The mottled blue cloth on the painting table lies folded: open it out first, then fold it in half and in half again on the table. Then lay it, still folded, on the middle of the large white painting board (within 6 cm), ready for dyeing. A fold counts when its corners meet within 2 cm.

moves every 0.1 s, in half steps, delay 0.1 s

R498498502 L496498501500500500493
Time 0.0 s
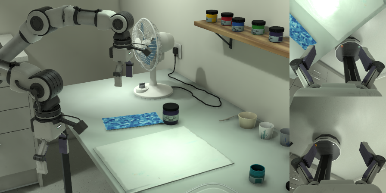C522 R437636487500600500465500406096e363571515 L480622604500600500465500406096e406571631

L496512524500494500500
L495532562500488500486
L495544588500482500500
L494546594500480500494
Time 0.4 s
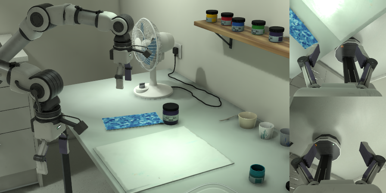C522 R437637487500600500465500406096e363571515 L480627612500600500471500404082e405568635

L494546592500480500500
L494548592500480498493
L494548592502480498500
L494546590502482500494
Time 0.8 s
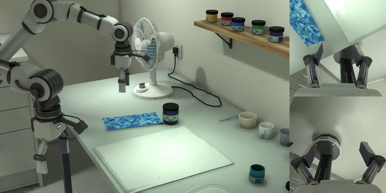C522 R437636487500600500465500406096e363571515 L479638632500600499486499401069e404564650

L494546590502480500500
L494548592502480500493
L494546592502480498500
L494546590502480498493
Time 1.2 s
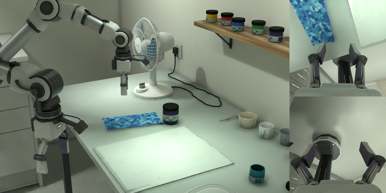C522 R437636487500600500465500406096e363571515 L478649651500600499500499400056e406566666

L494546590502480500500
L496546591502480500494
L496546593502480498500
L494546592502480498500
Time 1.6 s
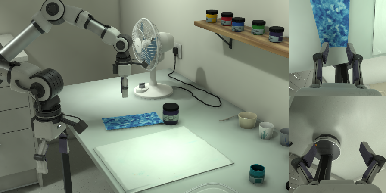C522 R437636487500600500465500406096e363571515 L478659670500600499514499401042e406571683

L494534568502486500500
L496514532
L497500506
hold
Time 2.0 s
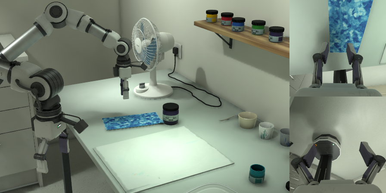C522 R437636488500600500465500406096e363571514 L477665682500600499522499403042e406577694

hold
hold
hold
L496496499
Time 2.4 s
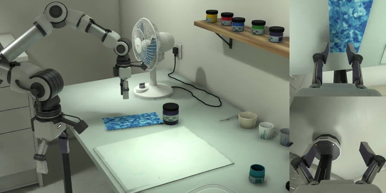C522 R437636487500600500465500406096e363571515 L477665682500600500522500403042e406577694

R496500497 L496494499
hold
hold
L498506500
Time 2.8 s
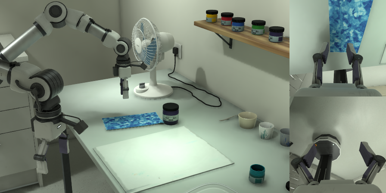C522 R437636487500600500465500406096e363572514 L477665682500600500522500403042e406577694

L508540501500498500500
L520574501
L520584501
L514578500
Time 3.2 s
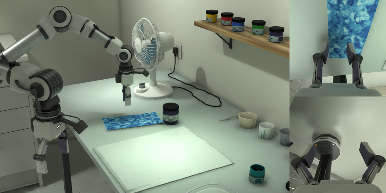C522 R437636487500600500465500406096e363572514 L480676682499600500523500403042e410582692

L506564501501500496500
L500552500
L498530500500500498500
hold
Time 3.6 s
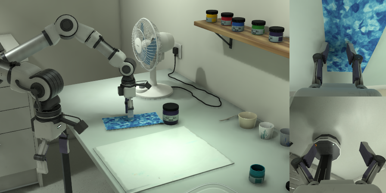C522 R437636487500600500465500406096e363571514 L481689683500600500523500403042e416589689

L498498498
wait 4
L496496497
hold
hold
hold
L498498500
L498500500
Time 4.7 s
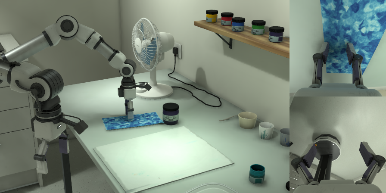C522 R437636487500600500465500406096e363571514 L482690682500600500523500403042e416590689

L496502499
L496502499
L496502499
L498502500
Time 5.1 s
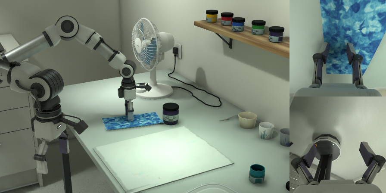C522 R437636487500600500465500406096e363571514 L482691682500600500523500403042e417590689

L498502500
L498502500
L488502508
L474502522
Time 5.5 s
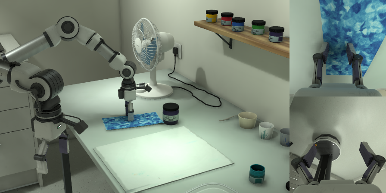C522 R437636487500600500465500406096e363571514 L482692683500600500523500403042e417591688

L464502534
L459502537
L459502537
L459502537
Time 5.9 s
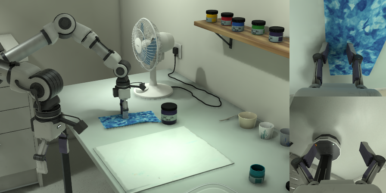C522 R437636487500600500465500406096e363571514 L475692689501600500523499403042e412590698

L459502539
L459502539
L459502539
L459502539
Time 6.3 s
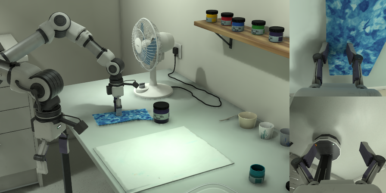C522 R437636487500600500465500406096e363572514 L468692696501600499523499403042e404592711

L459502537
L459502537
L459502539
L459502539
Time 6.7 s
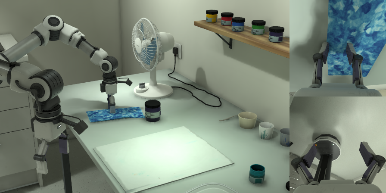C522 R437636487500600500465500406096e363572514 L459692705501600499523499403042e394598725

L466502531502500502493
L481502515
L493502505502500500490
L498504502502498500494
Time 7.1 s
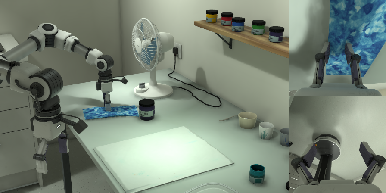C522 R437636487500600500465500406096e363572514 L454692710501600499523499403033e385609735

L497504504502498502490
L499502504
L499502504500500500496
L500502502
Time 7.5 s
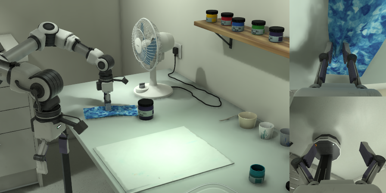C522 R437636487500600500465500406096e363572514 L455692710500600500523500403020e385607734

L498502502502500500494
L498502502
L500502502502500500496
hold
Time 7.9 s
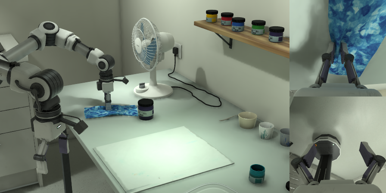C522 R437636487500600500465500406096e363572514 L455692711500600500523500403011e386607734

L500500502500500500500
hold
hold
L498502502
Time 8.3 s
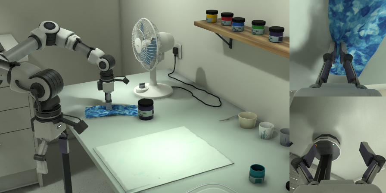C522 R437636487500600500465500406096e363572514 L456692711500600500523500403009e387606733

hold
hold
hold
L494490501
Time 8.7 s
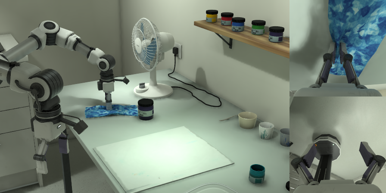C522 R437636487500600500465500406096e363572514 L456692711500600500523500403009e387606733

L494480501
L494474499
L494474499
L494482499
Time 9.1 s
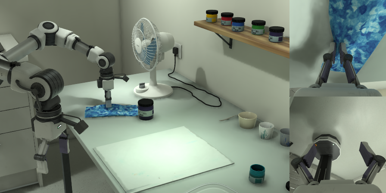C522 R437636487500600500465500406096e363572514 L456689711500600500523500403009e385606734

L494492499500500500495
L496496499500500500491
hold
L498498500
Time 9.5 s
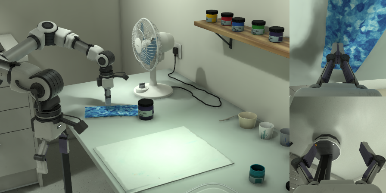C522 R437636487500600500465500406096e363572514 L455687711500600500523500403000e384606735

L498498500
hold
hold
L514462490500500500521
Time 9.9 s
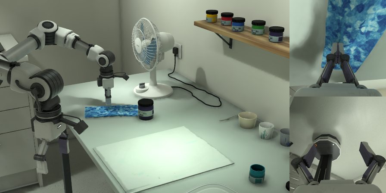C522 R437636487500600500465500406096e363572514 L456687711500600500523500403000e385606734

L530428479500502498540
L542424469499514492540
L551440464498528486539
L560458460497542481500
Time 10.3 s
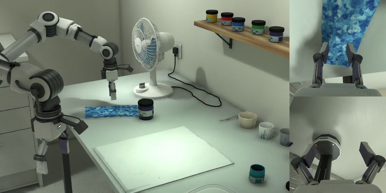C522 R437637487500600500465500406096e363572514 L463675706504600500516499401045e389594727

L568468457494552475526
L571476454495556473500
L571476452495556471526
L569480453495554471500
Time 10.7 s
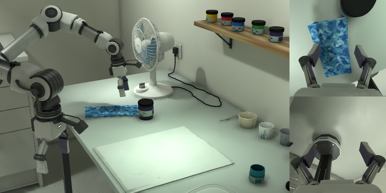C522 R437636487500600500465500406096e363572514 L478669697519598493479497402082e395585716

L568486457495552473500
L567496465497532483500
L559502474497512491500
L535502484
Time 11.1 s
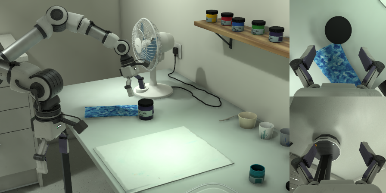C522 R437636487500600500465500406096e363572514 L493667688529594484451500413096e404584705

L509500494
hold
hold
hold
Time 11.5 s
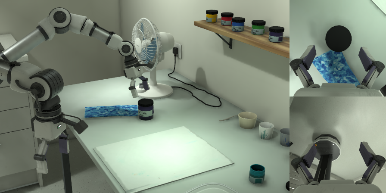C522 R437636487500600500465500406096e363571514 L496667687530594483451500413096e407585700

hold
L498500500
hold
hold
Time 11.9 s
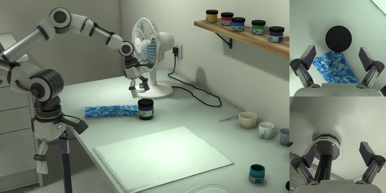C522 R437637487500600500465500406096e363572514 L497668687530594483451500413096e407585700

hold
L503520494
L510544490
L514554490
L514548490502500498494
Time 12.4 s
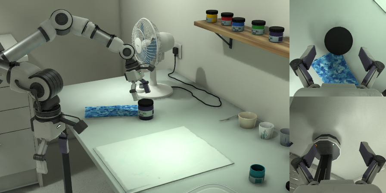C522 R437636487500600500465500406096e363572514 L498673686530594483451499413096e410587698

L510542492
L507534493
L503520494
hold
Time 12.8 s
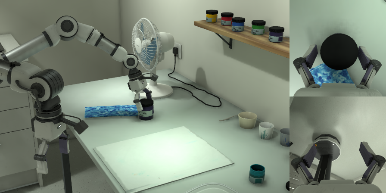C522 R437636487500600500465500406096e363571514 L501683685530594484451500413090e415592694

hold
L498496500500500500473
L498496500
hold
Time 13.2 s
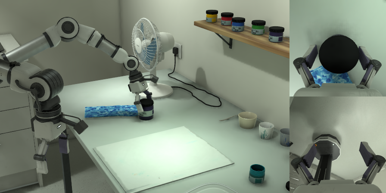C522 R437636487500600500465500406096e363571514 L501684684530594484451500413087e416593693

hold
L496496499
L496486499
L496474499
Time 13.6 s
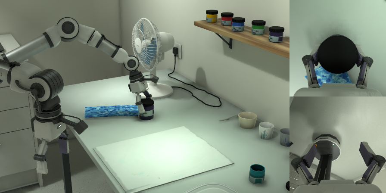C522 R437636487500600500465500406096e363572514 L501684684530594484451500413071e416593693

L496466499
L496466499
L496478499
hold
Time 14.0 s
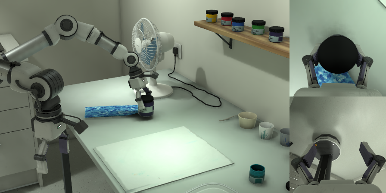C522 R437636487500600500465500406096e363571514 L501678684530594484451500413071e414591694

hold
L519502487
L537508474500498500500
L542510471500486498500
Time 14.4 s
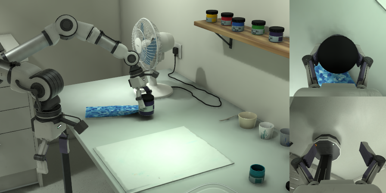C522 R437636487500600500465500406096e363571514 L502678684530594483451500413071e416591692

L537504474500472498500
L530498479500466498500
L528496481500466498500
L527496482498466498500
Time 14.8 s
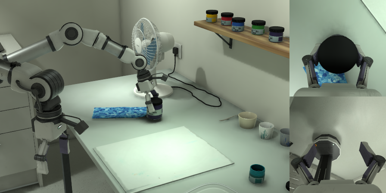C522 R437637487500600500465500406096e363571514 L512680678532594489466500406071e422596682

L527498482498466498500
L527498482500466498500
L525498482500466500500
L523500482500470500500
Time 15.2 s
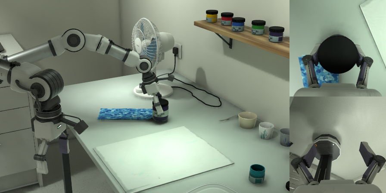C522 R437636487500600500465500406096e363571514 L518681675534594497491500400071e425601674

L521504483500478498500
L517508487500488498500
L512510490
L505506493
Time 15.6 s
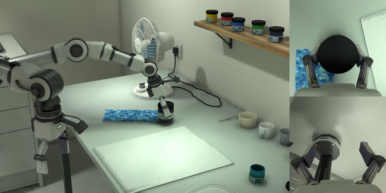C522 R437636487500600500465500406096e363571515 L524682672534594502508500400071e429609667

hold
hold
hold
hold
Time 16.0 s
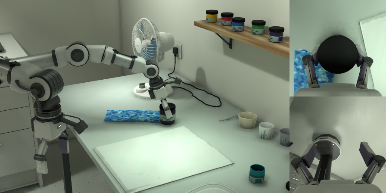C522 R437636487500600500465500406096e363571515 L525684671534594503508500400071e429612666

hold
L496498499500500500517
L494494501500500500521
L482466499
